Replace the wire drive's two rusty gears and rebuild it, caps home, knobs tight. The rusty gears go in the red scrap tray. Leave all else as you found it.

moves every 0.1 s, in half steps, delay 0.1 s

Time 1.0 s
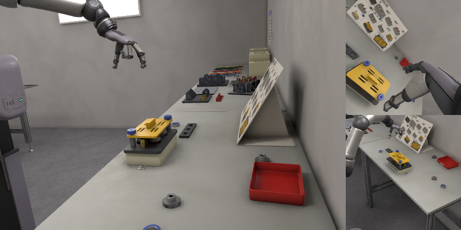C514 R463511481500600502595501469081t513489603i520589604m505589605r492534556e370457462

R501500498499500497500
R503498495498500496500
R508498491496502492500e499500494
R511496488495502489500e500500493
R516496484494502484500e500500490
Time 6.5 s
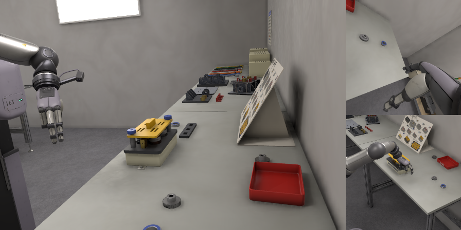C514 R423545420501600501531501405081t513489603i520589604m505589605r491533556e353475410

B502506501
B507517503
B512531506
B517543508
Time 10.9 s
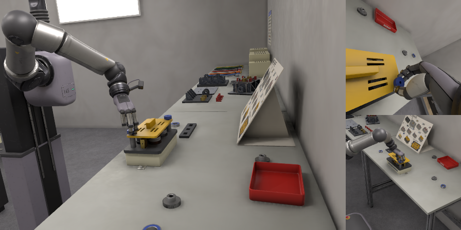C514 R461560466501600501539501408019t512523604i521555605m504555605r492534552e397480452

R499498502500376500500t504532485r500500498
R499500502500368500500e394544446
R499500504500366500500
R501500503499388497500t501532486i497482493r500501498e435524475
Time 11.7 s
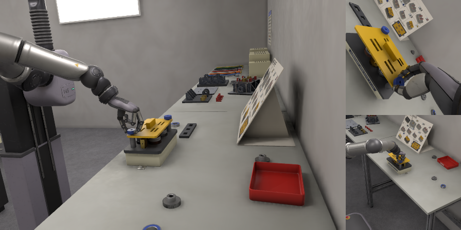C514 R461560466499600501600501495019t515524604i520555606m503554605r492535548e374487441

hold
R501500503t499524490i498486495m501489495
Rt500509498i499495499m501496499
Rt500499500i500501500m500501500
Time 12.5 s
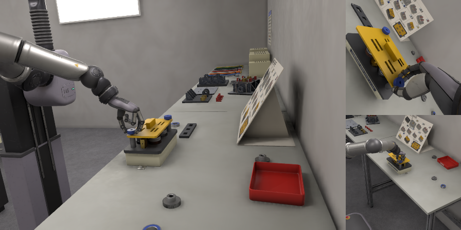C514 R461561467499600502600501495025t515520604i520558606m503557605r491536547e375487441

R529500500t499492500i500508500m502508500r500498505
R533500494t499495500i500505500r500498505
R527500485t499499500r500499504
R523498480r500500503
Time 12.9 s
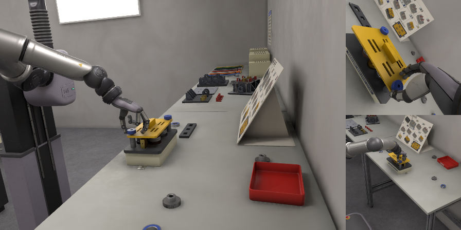C514 R465561466499600502600501495046t514507605i520567606m505566605r492533552e379485443

R527498482t497508500
R531500490t497511500
R535500502t498514499r500500501
R530500516t502515499
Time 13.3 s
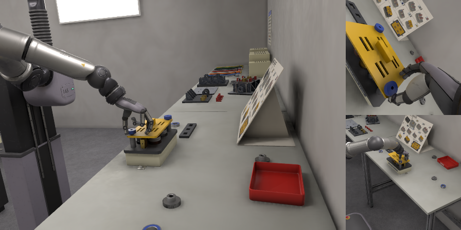C514 R468561463499600501600501495049t508505604i520567606m505566605r492534555e382485444

R523498527t506513499
R508498534t507509500
R496498534t507503500
R485498526t505499501
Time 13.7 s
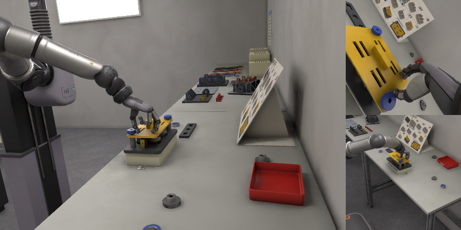C514 R472561467499600501600501496033t512520603i520567606m505566605r492533555e386483445

R479498517t503497501
R473498508t500494501
R471500500t498492501
R473500487t496491501
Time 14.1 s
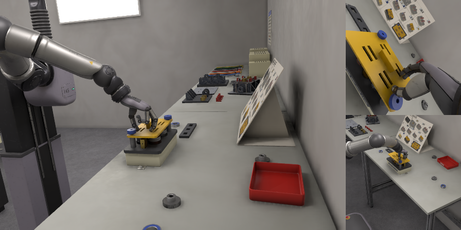C514 R469561470499600502600501496033t517520604i520567606m505566605r492533555e383483445

R478502475t494490501
R488502468t492490500
R499504466t489492500
R514500468t487497499
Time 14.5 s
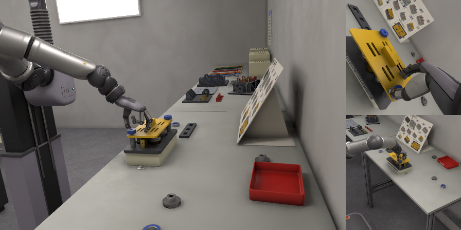C514 R465561467499600502600501495046t520507605i520567606m505566605r492533555e379484443

R525500478t489504499
R530498491t494507499
R528498505t499506500
R523498516t501506500
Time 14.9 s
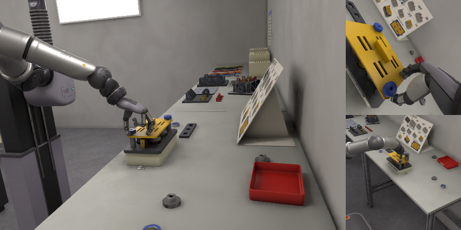C514 R468561463499600502600501495046t506507604i520567606m505566605r492533555e381484444

R518498524t504505501
R509498530t506504501e515500506
R499498533t508502501
R486498532t510499501
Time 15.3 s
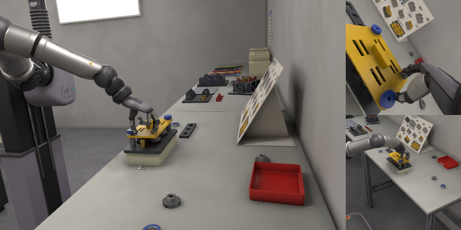C514 R472561466499600501600501496037t505516604i520567606m505566605r492533555e386483445

R476500525t510496501
R468500512t509492501
R466502501t505490501
R473502497t501489501
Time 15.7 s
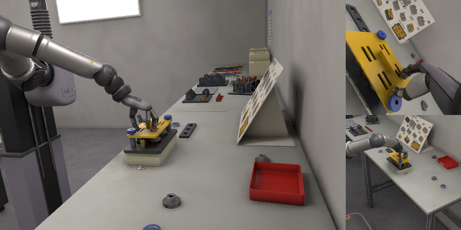C514 R469560469499600502600501496034t518520604i520567606m505566605r492533555e383483445

Rt497489501
Rt494491500
Rt493495500
Rt493497500
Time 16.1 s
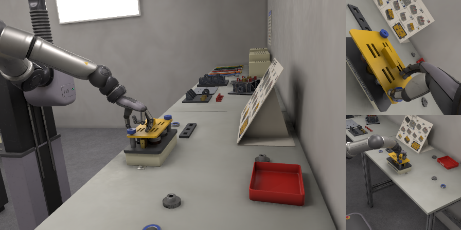C514 R467561469499600502600501495045t518509605i520567606m505566605r492533555e381484444

Rt492499500
Rt492501499
Rt493503499
Rt493504499
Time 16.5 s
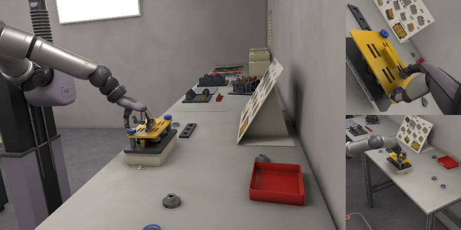C514 R466561469499600502600501495047t515507605i520567606m505566605r492533555e381484444

Rt493505499
R499498497t492506499
R497498491
R493498481t492507500
R497498472t492507500
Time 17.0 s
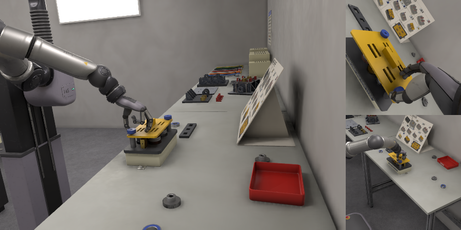C514 R466561469499600502600501495045t514508604i520567606m505566605r492533555e381484444

R507498468t491509499
R519498472t492511499
R527498482t496513499
R529498496t501511499
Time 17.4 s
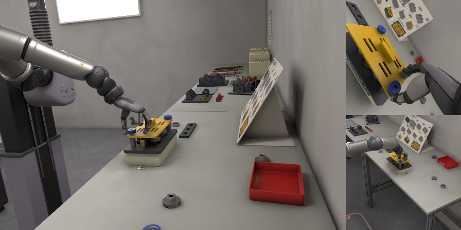C514 R466561464499600502600501495042t505512604i520567606m505566605r492533555e380484443

R527498506t504506500
R523498516t505502500
R516498523t505499500
R507498529t505498501
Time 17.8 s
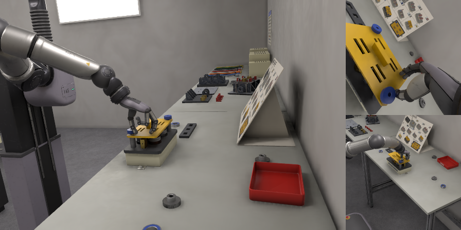C514 R471561464499600501600501496034t507519604i520567606m505566605r492533555e384483445

R497496529t505496501
R487498527t505494501
R477498520t504493501
R470500509t502491501
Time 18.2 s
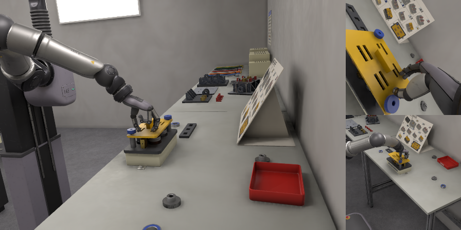C514 R471560468499600502600501496034t513520604i520567606m505566605r492533555e386482446

R468500498t500491501
R471500485t497491500
R480500477t495491500
R489500471t493493500
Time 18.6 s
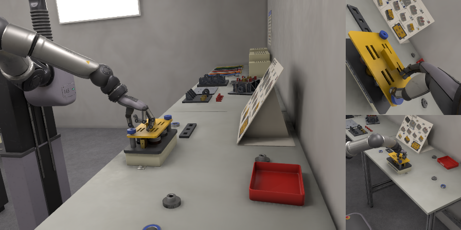C514 R467560469499600502600501495041t520513605i520567606m505566605r492533555e381483444

R500500468t491496500
R513500470t490501499
R523500480t491505499
R530498491t494508499
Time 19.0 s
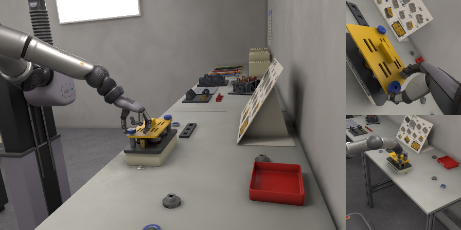C514 R466560464499600502600501495050t513504604i520567606m505566605r492533555e379484444

R531498504t498508500
R526496515t501507500
R518498524t504506501
R508498532t506504501e514500505
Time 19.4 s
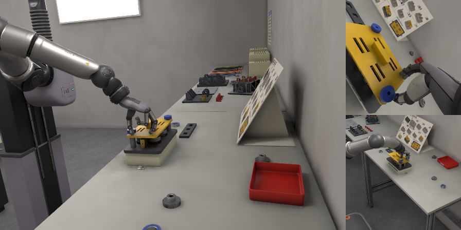C514 R471560464499600502600501496042t506512603i520567606m505566605r492533555e385482446

R496498534t507502501e504500501
R484500530t509499501
R474500524t509496501
R468500512t507493501
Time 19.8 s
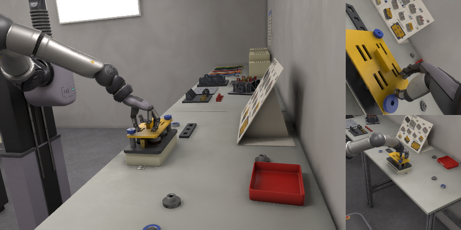C514 R471560468499600502600501496033t511521604i520567606m505566605r492533555e385482446

R467502499t504491501
R472502488t501489501
R476502479t498490500
R469504482t494491500
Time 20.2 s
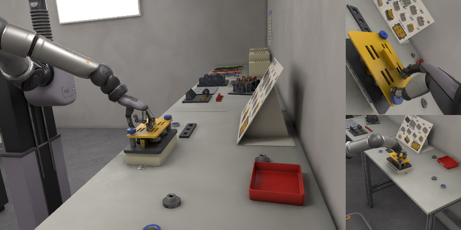C514 R467560469500600502600501496039t521515605i520567606m505566605r492533555e381483444

R462502489
R469502496t491497500
R482500502t496502500
Rt498504500
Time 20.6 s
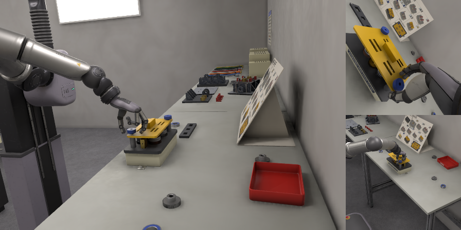C514 R461561466500600502600500495046t513507605i520567606m505566605r492533555e375485442

Rt500505500
hold
hold
R516498498
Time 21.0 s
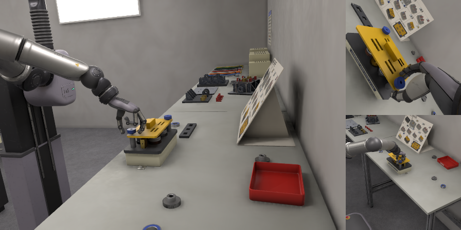C514 R461561466499600502600501496042t512512605i520567606m505566605r492533555e375485442

R532496495
R537498489
R531498482
R527498482t500505500
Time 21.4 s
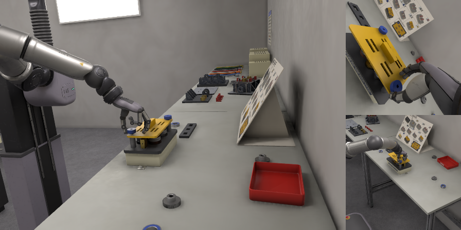C514 R465561465499600502600501495047t513506605i520567606m505566605r492533555e379484443

R528498487t499509500
R532498500t500512500
R532498510t502513499
R526498522t505514499
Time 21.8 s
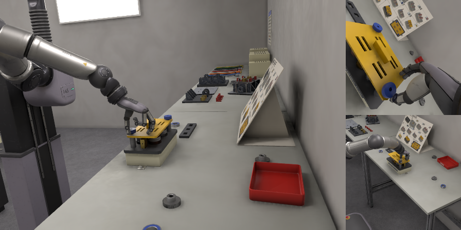C514 R470561463499600502600501496044t508510604i520567606m505566605r492533555e383483445

R516498530
R504498534t507506500
R491498530t505500501
R484498523t503497501
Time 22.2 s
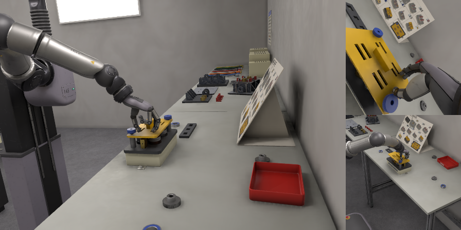C514 R472561468499600501600501496033t514521603i520567606m505566605r492533555e386482447

R477496516t501495501
R472498505t500494501
R469498496t498493501
R472500484t497492501
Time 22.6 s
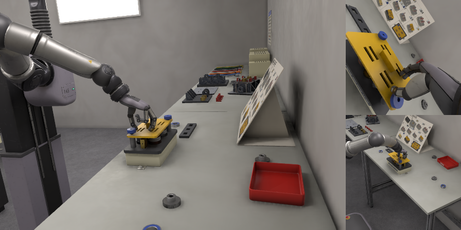C514 R469560470500600502600501496034t518519604i520567606m505566605r492533555e384481446

R480502477t494491500
R491502470t492492500e481514489
R505502472t491495499
R518500473t491499499
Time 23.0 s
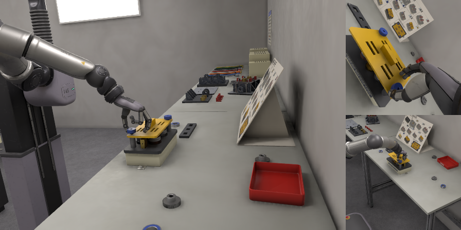C514 R465560466499600502600501495046t517508605i520567606m505566605r492533555e380483444

R527500482t492504499
R532498492t495508500
R533496505t498509500
R527496518t502509500
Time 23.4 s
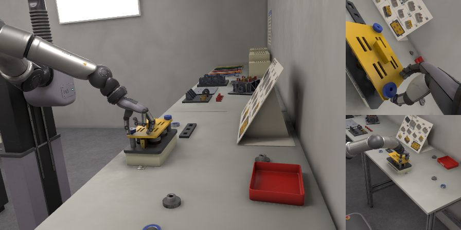C514 R469561463499600502600501495046t505508604i520567606m505566605r492533555e383483445

R518496527t505508501
R508496532t507507501
R499498533t509504501
R487500530t510500501
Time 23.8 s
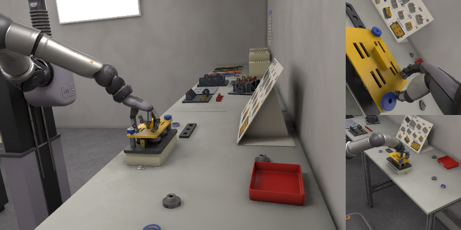C514 R472560466499600501600501496036t506518604i520567606m505566605r492533555e386482446

R477500523t509496501
R471500511t505494501
R471500500t502493500
R473500489t499493500
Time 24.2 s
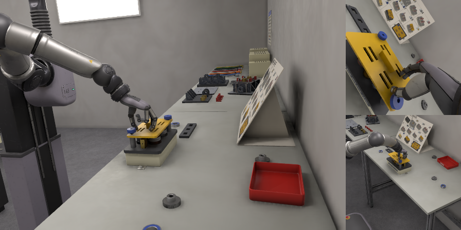C514 R468560470499600502600501496037t518517604i520567606m505566605r492533555e383482446

R481500482t497493500
R488498478t494493500
R497500472t492494500
R510500471t490497500
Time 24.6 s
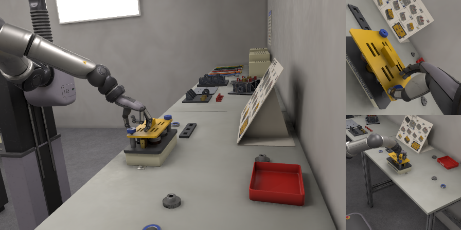C514 R466560467499600502600501495046t521508604i520567606m505566605r492533555e380482445

R521500473t489502500
R528500483t489507500
R534498496t492511500
R531496511t497513500
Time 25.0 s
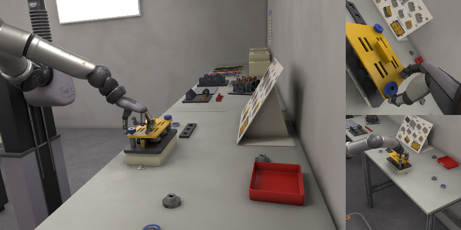C514 R468560463499600502600501495051t509503604i520567606m505566605r492533555e381482445

R526496522t501513500
R514498529t505511500
R503498531t508508500
R491498530t509503501
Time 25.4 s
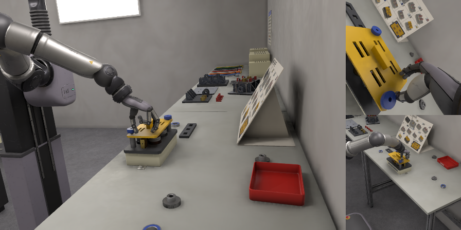C514 R472560466499600502600501496034t506520603i520567606m505566605r492533555e386481447

R482500527t508498501
R474500516t507494501
R471500507t504492501
R473498494t501490501e470512484
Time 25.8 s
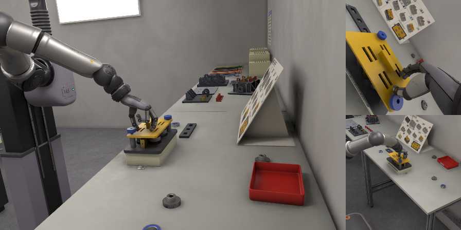C514 R469560469499600501600501496032t516522604i520567606m505566605r492533555e385480447

R472500484t498489501e466514482
R466498482t496490500
R461498486500506500500t493494500
R470496494500540500500t493498500e476518486
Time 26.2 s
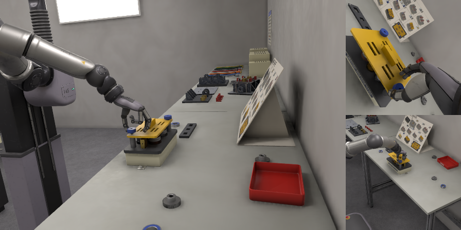C514 R464560467499600501600501495044t517509604i520567606m505566605r492533555e380482445

R482498502500580500500t497501500
R493496503500612500500t499503500
R501496503498626499500t500504500
R503496502498632499500
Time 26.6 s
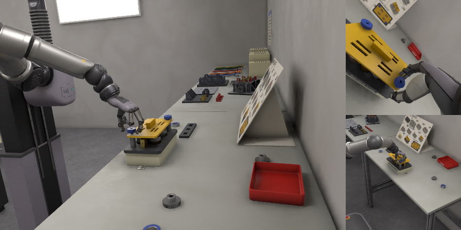C514 R461560466499600502588502453044t512510605i520567606m505566605r492533555e380483444

R502498504498630499500
R501498503498596499500
R499498504498554499500
hold
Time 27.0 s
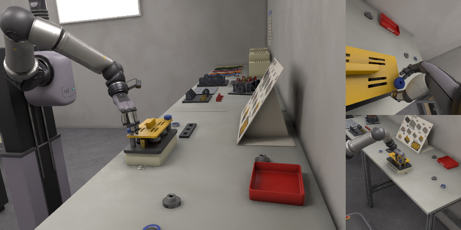C514 R461560466501600501538501408042t512512605i520567606m505566605r492533555e397477454

hold
R499500502
hold
Rt500505500i500494499m500495500
hold
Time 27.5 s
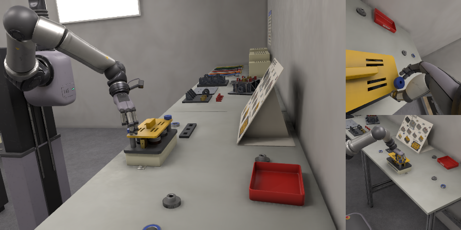C514 R461560466501600501536501407040t512513605i520565606m505565605r492533555e398477455

R499498502i500494500m500495500
Rt500504500i500496500m500495500
Rt500504500i500496500m500495500
Rt500504500i500495500m500495500
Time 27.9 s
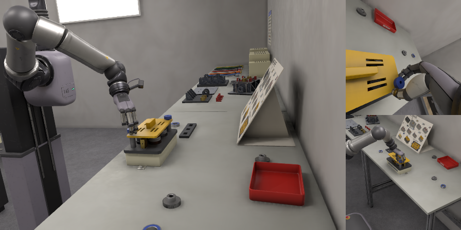C514 R461560466501600501536501407027t512518605i520559605m505558605r492533555e398477455

Rt500505500i500495500m500495500
Rt500505500i500495500m501500500
Rt500503499i500499499m500499499
Rt501510498i499496499m500495498r500501498
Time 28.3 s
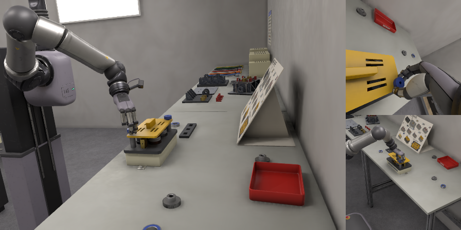C514 R461560466501600501536501407023t512521605i520556606m505557605r492533555e398477455

R501500503500478500500t502515496i499493498m500492497r500500497e485506487
R499500502500436500500t502511497i499494499m500494498
R499498502500392500500t501512497i499493498m500493498r500500498e411526442
R499498502500366500500t502513497m500492498r500500498
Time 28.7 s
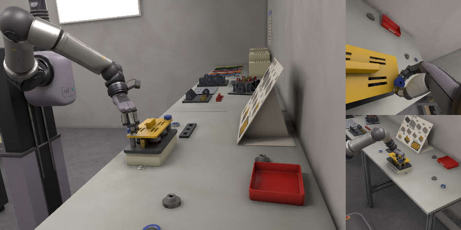C514 R461560466500600502561501421021t512522604i520555605m505556605r492534552e391479450

R498498503500364500500t502515496i499492498r500500498
R498498503500374500500t502517495i499492498m500492497r500500498
R498500506500386500500r500500498e445512482
R499498504501398498500i498491497m499491496r500501498
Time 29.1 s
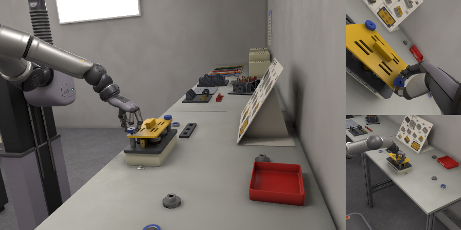C514 R461560466498600502597502475021t513522604i520555605m505556605r492534550e379483444

R499498502501408498500r500501498
R499498502499416497500
R500498500499418497500
R500498500500410500500r500501499
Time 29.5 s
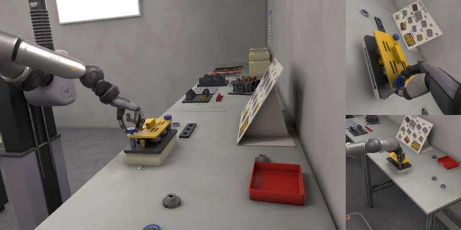C514 R461560467498600501594501533020t512523604i520555605m504555605r492535548e373489440

R502498501500400500500
R501498503501386498500
R501498503501374498500
R499498504501362498500
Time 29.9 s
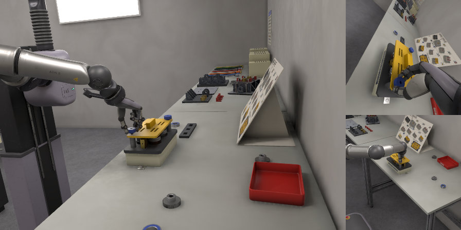C514 R461560467498600499559502581020t513523604i520556605m504555605r491536547e379498438

R501498506503356499500
R501498506503352499500
R502500504503352499500
R501498506501370498500
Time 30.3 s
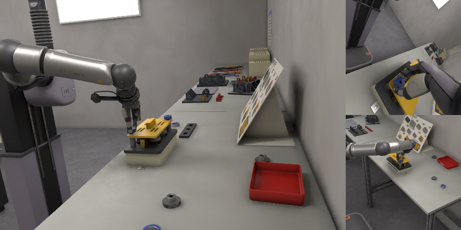C514 R461560467498600499490501600020t513523604i520555605m504555605r491536547e392499442

R499494504500414500500
R498492503
R499492502
R499496502497496501500t499517495m501493498
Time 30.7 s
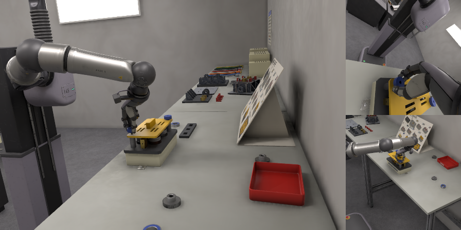C514 R461559468499600500445500584020t514522604i520555605m504555605r491536547e405499449

hold
hold
R499498502
Rt501516495m499491496
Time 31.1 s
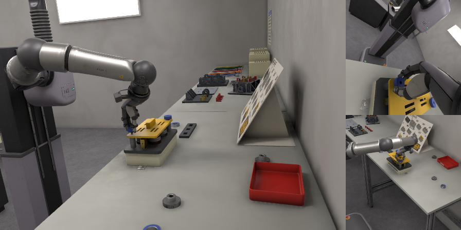C514 R461559467499600499445500583020t512523604i520555605m505556606r491536547e405499449

hold
hold
hold
R497484501500502500500e492502494
